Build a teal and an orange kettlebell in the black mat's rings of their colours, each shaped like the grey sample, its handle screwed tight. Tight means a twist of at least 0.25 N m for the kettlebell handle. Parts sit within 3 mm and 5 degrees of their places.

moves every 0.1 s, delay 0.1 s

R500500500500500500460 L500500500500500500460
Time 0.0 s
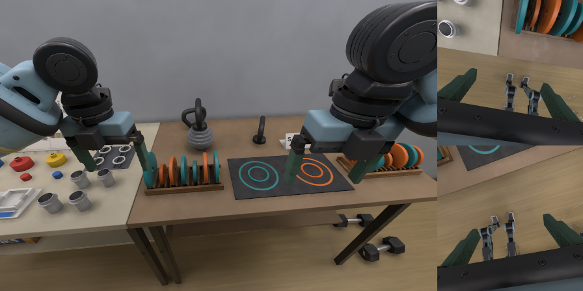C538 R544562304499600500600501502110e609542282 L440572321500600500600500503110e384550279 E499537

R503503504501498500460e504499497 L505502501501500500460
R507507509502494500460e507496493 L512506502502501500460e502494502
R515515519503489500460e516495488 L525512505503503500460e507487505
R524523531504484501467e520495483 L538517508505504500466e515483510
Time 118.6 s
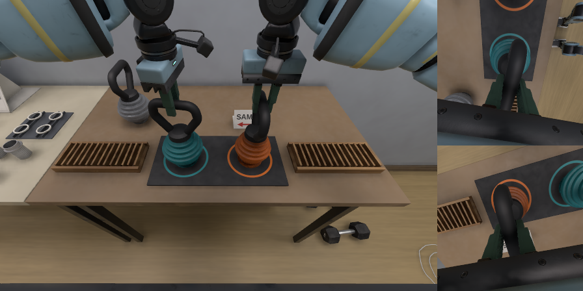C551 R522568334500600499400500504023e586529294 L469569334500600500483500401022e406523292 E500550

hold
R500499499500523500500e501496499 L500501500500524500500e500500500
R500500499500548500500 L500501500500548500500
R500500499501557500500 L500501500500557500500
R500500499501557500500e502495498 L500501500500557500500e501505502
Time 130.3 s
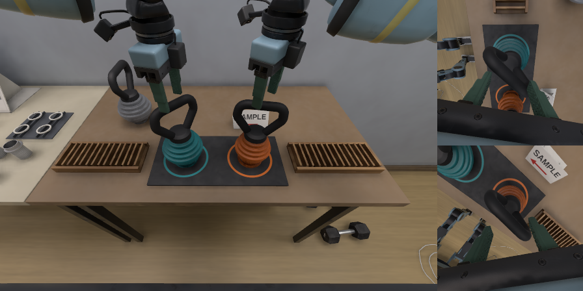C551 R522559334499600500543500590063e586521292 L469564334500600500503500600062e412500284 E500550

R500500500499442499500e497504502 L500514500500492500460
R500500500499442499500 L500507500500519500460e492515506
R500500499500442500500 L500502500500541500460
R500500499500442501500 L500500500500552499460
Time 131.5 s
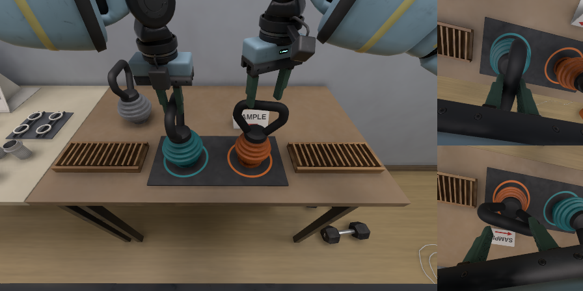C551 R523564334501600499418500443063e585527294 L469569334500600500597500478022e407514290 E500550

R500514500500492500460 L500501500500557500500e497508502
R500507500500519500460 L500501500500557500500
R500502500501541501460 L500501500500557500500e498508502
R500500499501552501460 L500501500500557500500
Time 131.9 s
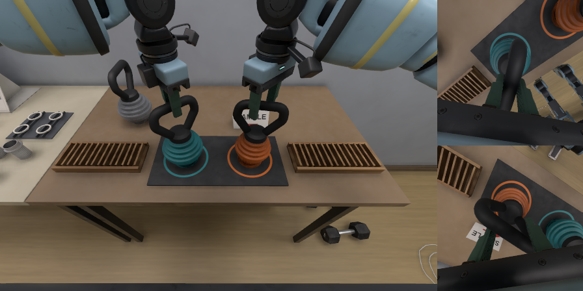C551 R523569334501600499416500446039e586529294 L469570334500600500545500411022e406518291 E500550

R500500499500556500468e501495499 L500501500500558500500e500506502
R500499500500558500500 L500501500500558500500
R500500500500558500500 L500501499500557500500
R500500500501558500500e501494498 L500501500500557500500e500505502
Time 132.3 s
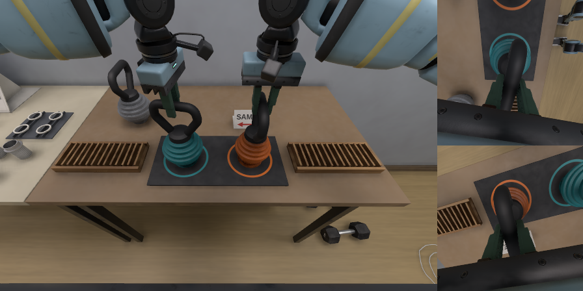C551 R522569334499600499404500528023e587527293 L469570334500600500460500409022e405522292 E500550

R501500500501554500500 L500501500500554500500
R501500500500533500500 L500501499500533500500
R501500500500511499500 L500501500500511500500
R501500500
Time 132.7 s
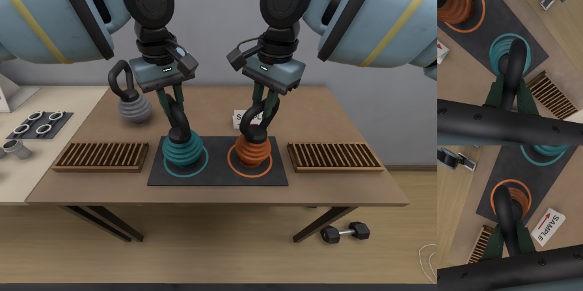C551 R522569334499600499438500579023e587526293 L469570334500600500414501449022e405523292 E500550

hold
R501500500500504500500 L500501499500504500500
R501501500500524500500e501497499 L500501499500524500500
R501501500501546499500 L500501500500546500500e502503502
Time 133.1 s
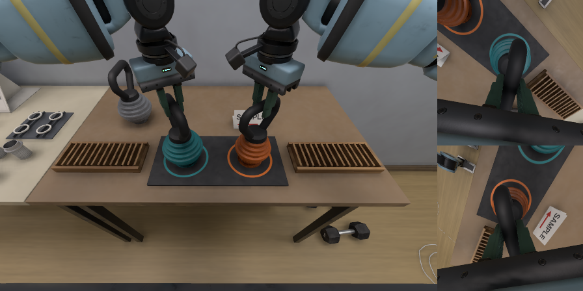C551 R522569334499600499445500583023e587525293 L469570334500600500410501456022e405524292 E500550

R501501500501556499500 L500501500500556500500
R501502500501557500500e501494498 L500501499500557500500e500505502
R501501500501557500500 L500500500500556500500
R502501499501557500500e501493498 L500500500500552500500
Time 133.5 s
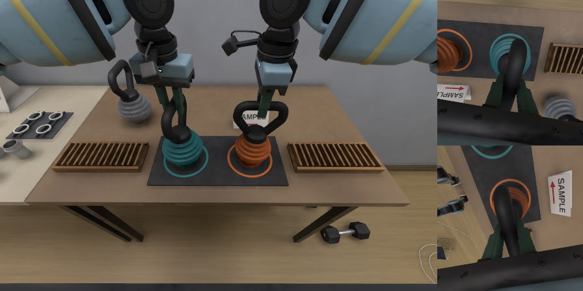C551 R522569334499600500525500597023e587523292 L469570334500600500407500537022e405526293 E500550

R502501499500557500500 L500500499500533500500
R501501499500558499500e498491498 L500500499500514500500
R501501499500558499500
R501501499501557499500 L500500500500501500540
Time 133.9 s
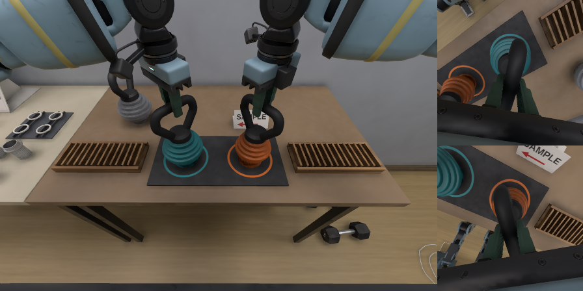C551 R522569334499600501591500542023e587519291 L469570334500600500430500571022e405527293 E500550

R501501499501557499500e499493498
R501501499501557500500
R501501498501557500500e499490497
R501501499501558500500
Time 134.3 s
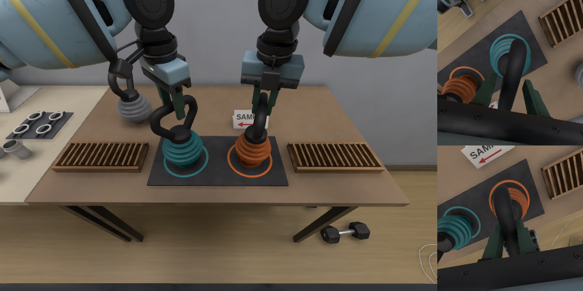C551 R522569334500600501591500458023e586516290 L469570334500600500430500572060e405527293 E500550

R500501499500558499500 L500499499500498500500
R500501499500557499500e495490498 L501497500500494500500
R500501499501555499500 L501489500500477500500e501490498
R500501499501551499500 L500481500500458500500e504484498
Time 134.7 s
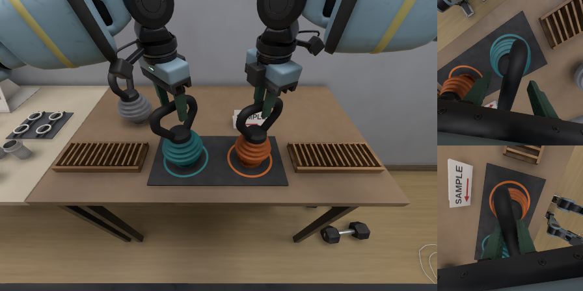C551 R522570334501600500525500403023e585512289 L469569334500600500424500566062e406525293 E500550

R500500499501533500500 L499479500500447500500e503483497
R500500500501514500500 L499482500500443501500e503486497
R500500500 L500489500500442501500e502489497
R500500500500501500540 L501497500500442500500e501493498
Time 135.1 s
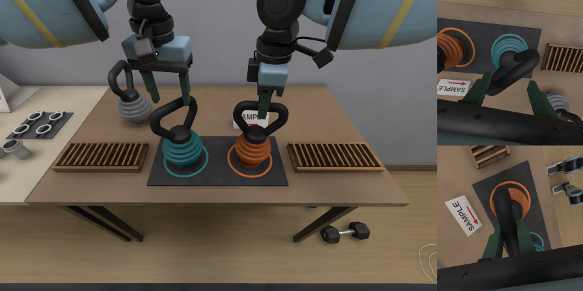C551 R522569334501600499484500401023e584511289 L469561334500600500400500491062e407519291 E500550

L500500500500442500500
L500500500500442500500e500492497
L500500500500442500500
L500499500500442500500e500492497
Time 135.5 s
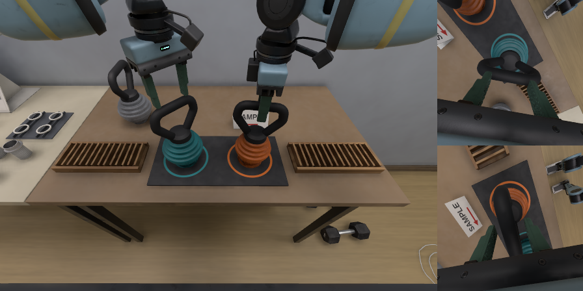C551 R522569334501600499483499401062e584511289 L469560334500600500444500417062e407516290 E500550

R500499500501498500500 L500500500500443500500
R500498500500494500500 L500500500500443500500e501491497
R500490500500477500500 L500501500500442500500
R500481500500458500500 L500500500500442500500e501490496
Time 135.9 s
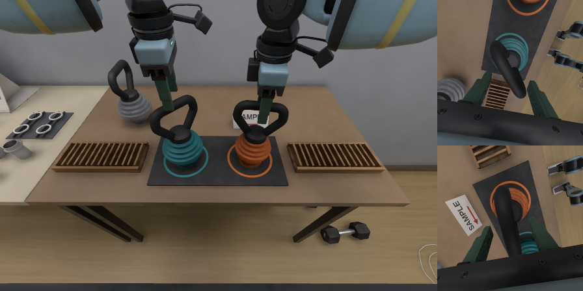C551 R523568334501600500492500400063e585511289 L469560334500600500527500404062e407512289 E500550

R500479500499447500500 L500500500500442500500
R500482500499443500500e499500500 L500500500500442500500e502490496
R500490501500442500500e500502501 L500500500500442500500
R500496501500442500500e501507503 L500499500500442500500
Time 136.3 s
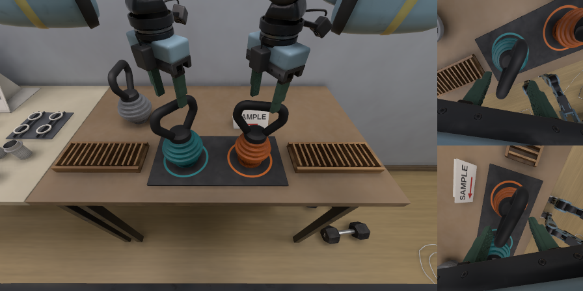C551 R522560334500600501566500425063e585511289 L469560334500600500592500460062e408508287 E500550

R500500500499442500500e502509503 L500500500500442500500
R500501500499443499500 L500500500500442500500
R499503500500443500500 L499500500500443500500
R499507500500443500500e503511503 L500500500500443500500e504488495
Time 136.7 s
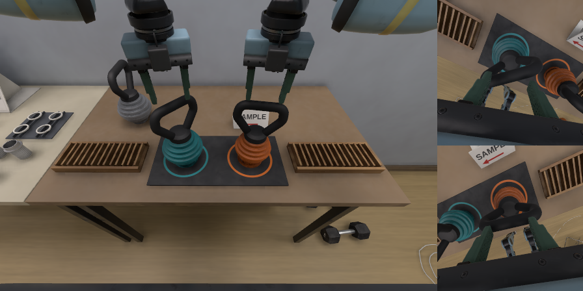C551 R522560334500600501600500503063e586516290 L469560334500600500589500545062e410504286 E500550

R500516500499446500500e503512503 L500502500500442500500
R500523499499453500500e503516504 L500504500501442500500
R500520499500474500500e503513503 L500514500500444500500
R500511500500498500460e501504501 L500521500500450500500
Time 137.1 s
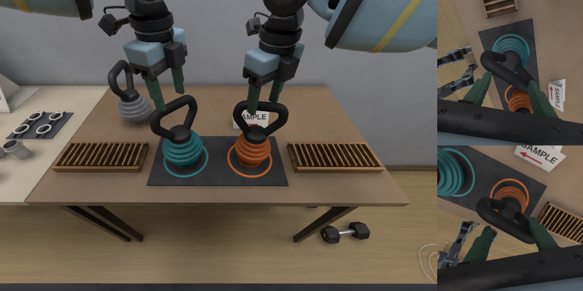C551 R522567334499600501572500569063e587522292 L469562334500600500523500597062e412499284 E500550

R500504500500525500460e499498500 L500520500500469500500
R500501500501546500460e499495499 L499514500500492500460e497507503
R500500500501555500460 L499507500500519500460
R500500500500557500468e498491498 L500502500500541500460
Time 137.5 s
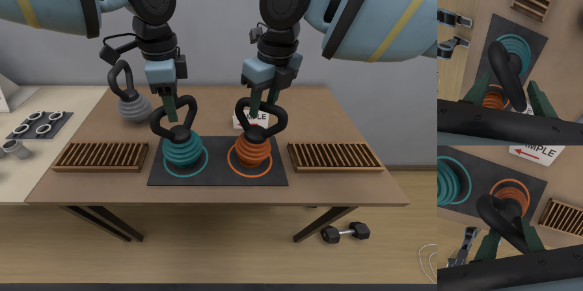C551 R522569334500600501595500531026e587520291 L469570334500600500490500600055e411502285 E500550

R501500500500558500500 L500501500500552500460
R501500500501558500500 L500501500500556500465e493512504
R501500500501558499500 L500500500500558500500
R501501500501556500500e497493498 L500500499500558500500e495510504
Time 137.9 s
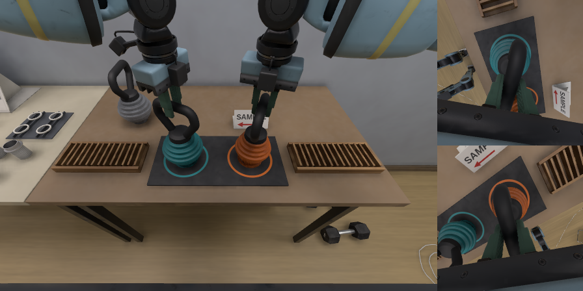C551 R522569334500600501584500446023e586517291 L469570334500600500564500577023e409507287 E500550

R502502500501547500500 L500501499500558500500
R502503500501536499500 L500502499499558500500e496512504
R502503500500527499500 L500503499499557500500
R502503500500521499500 L500503499499557500500e497510503
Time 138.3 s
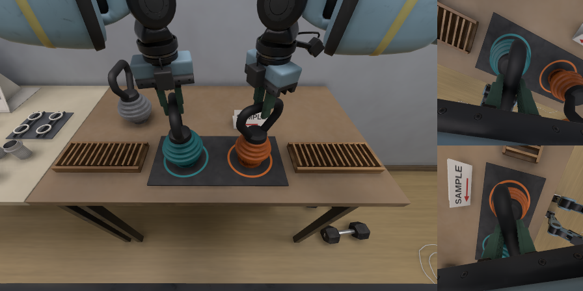C551 R522570334501600500534500406023e585515290 L469570335500600500600500499022e407512289 E500550

R502503500500519499500 L500504499499558500500
R502503500500519500500 L500504499499557500500e498509503
R502503500500519500500 L500504499499551500500e498508502
R502503500500518499500e499495498 L499504499499543501500e498508502
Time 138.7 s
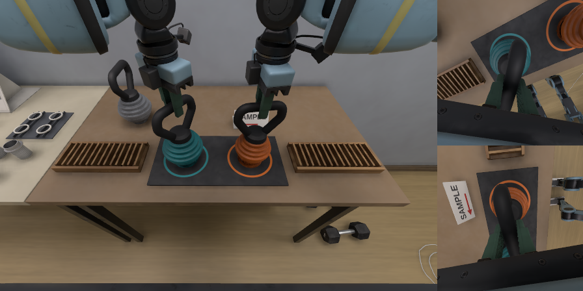C551 R522570334500600500507500400023e585514290 L469570335500600500564500424022e407515290 E500550

R502503499500512499500 L499504499500533501500e499506502
L499504499500524500500e499503501
R502503499 L499504499500519500500
L499504499499519501500
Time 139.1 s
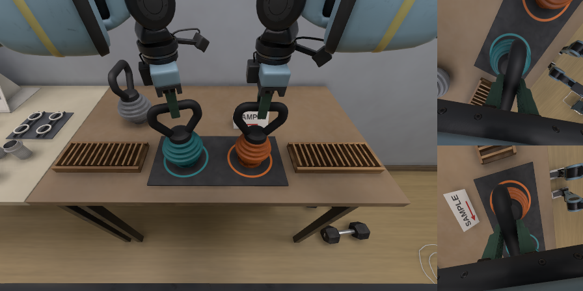C551 R522570334500600500496500400023e585513290 L469570334500600501523500403022e406517290 E500550

L499504500499519501500
L499504499500518501500
L499504499500514500500
L499504500499510500500
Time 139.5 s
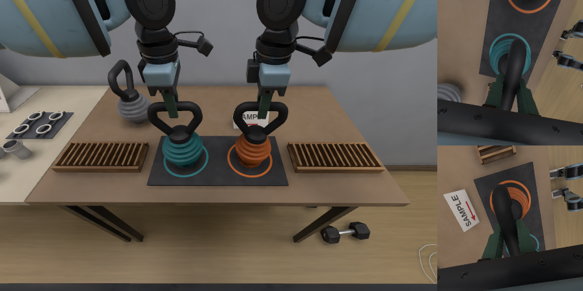C551 R522570334500600500496500400023e585513290 L469570334500600501500501400023e406518291 E500550

hold
hold
R502501499500501499500 L500502499500502501500
R502500499500500499529 L500501499500500501529
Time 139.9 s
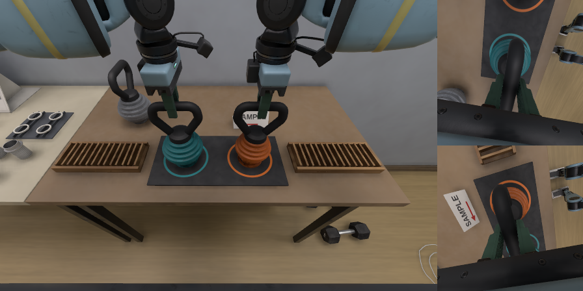C551 R522570334501600500496500400023e585513290 L469570334501600500496500400023e406518291 E500550

hold
R500500499500500500500
R499500500 L500500500
L500500500500500500500
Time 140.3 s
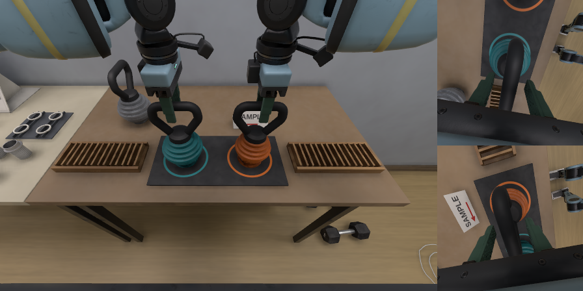C551 R522570334501600500496500400052e585513290 L469570334500600500496500400052e406518291 E500550

hold
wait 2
R500499500 L500498501
R500491500 L500491501
R500481500 L500481500
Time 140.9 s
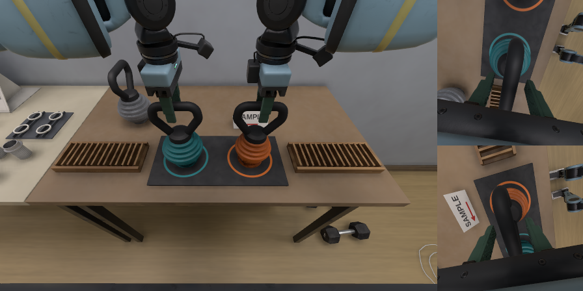C551 R522569334501600500496500400052e585512289 L469569334500600500496500400052e406518291 E500550

R501470500 L499470499e504484496
R503465499 L497466499e503481494
R511474496 L489474496
R522487493 L478486493
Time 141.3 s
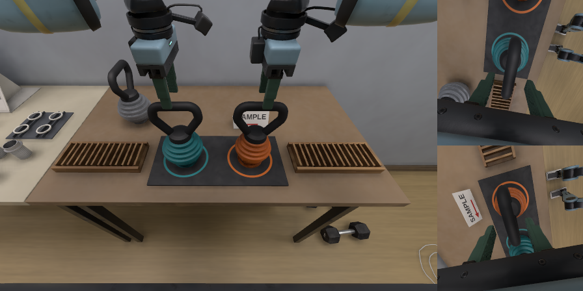C551 R524556333501600500496500400052e586507287 L468557334500600501496501400052e406512288 E500550

R534495489 L465495489
R544498485e539500481 L456499486
R548500483e541501477 L452500484
R547500484 L453500484
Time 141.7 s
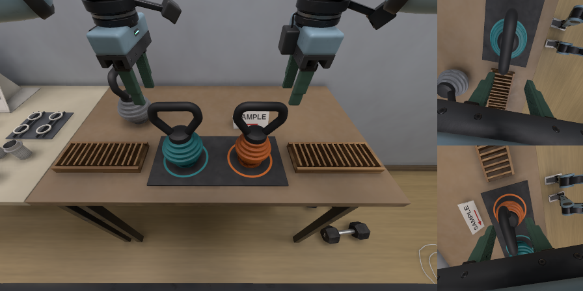C551 R540554328501600501496501400052e602507279 L452555329500600501496501400052e390513280 E500550

R540500487 L460500487
R530500490 L470500491e479502483
R517500494 L483500495
R507500498 L493500498
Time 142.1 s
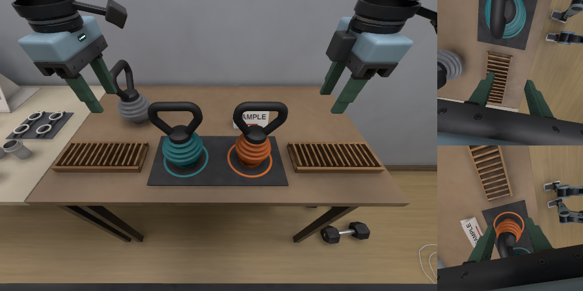C551 R556554323501600501496501400052e613510272 L436555323500600501496501400052e379515273 E500550

hold
hold
hold
hold
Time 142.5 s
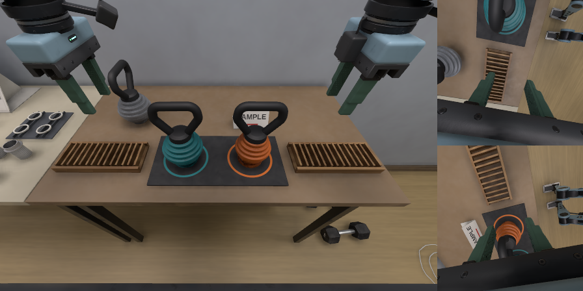C551 R556554323501600500496500400052e613510272 L435555323500600500496500400052e379515273 E500550

hold
hold
R499501501 L500500501
R499501502
R500500501 L500501501
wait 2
